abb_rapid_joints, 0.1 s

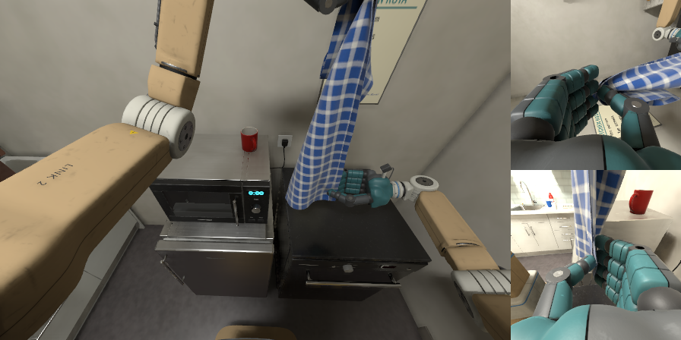R joints 24 38 59 113 -93 -3, 550 -284 292, 15 96 -22, 99 -15 -1, 0, tips 0 -12 181, 43 8 184, 14 8 184, -14 8 184, -43 8 184. L joints 84 9 77 80 -83 -26, 556 -174 848, 6 -97 -22, 12 22 -97, 0, tips 0 16 180, 43 -5 184, 14 -5 184, -14 -5 184, -43 -5 184. Torso joints 739. Head 2 42. Camera 105 -2 794, 74 3 -67, 3 -100 0
T_ROB_R: MoveAbsJ [23.6,38.4,58.7,113.5,-92.7,-3.2], vmax, fine, tool0;
T_ROB_R: g_MoveTo 0.0;
T_ROB_R: Set_thumb [0.0,-11.7,180.9];
T_ROB_R: Set_index [42.7,8.3,183.6];
T_ROB_R: Set_middle [14.2,8.4,183.7];
T_ROB_R: Set_ring [-14.2,8.4,183.7];
T_ROB_R: Set_little [-42.7,8.3,183.6];
T_ROB_L: MoveAbsJ [83.9,9.2,77.1,80.2,-82.5,-25.7], vmax, fine, tool0;
T_ROB_L: g_MoveTo 0.0;
T_ROB_L: Set_thumb [0.0,16.1,180.4];
T_ROB_L: Set_index [42.7,-5.2,183.6];
T_ROB_L: Set_middle [14.2,-5.2,183.7];
T_ROB_L: Set_ring [-14.2,-5.3,183.7];
T_ROB_L: Set_little [-42.7,-5.1,183.6];
Set_torso [738.8];
Set_head [1.9,41.9];

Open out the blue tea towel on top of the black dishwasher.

T_ROB_R: MoveAbsJ [24.1,38.0,55.3,112.8,-93.8,-5.8], vmax, fine, tool0;
T_ROB_R: Set_thumb [0.0,12.1,168.2];
T_ROB_R: Set_index [42.7,-1.2,179.6];
T_ROB_R: Set_middle [14.2,-1.2,179.7];
T_ROB_R: Set_ring [-14.2,-1.2,179.7];
T_ROB_R: Set_little [-42.7,-1.2,179.6];
T_ROB_L: g_MoveTo 0.2;
T_ROB_L: Set_thumb [0.0,-7.0,170.0];
T_ROB_L: Set_index [42.7,4.4,179.4];
T_ROB_L: Set_middle [14.2,4.4,179.4];
T_ROB_L: Set_ring [-14.2,4.4,179.4];
T_ROB_L: Set_little [-42.7,4.4,179.4];
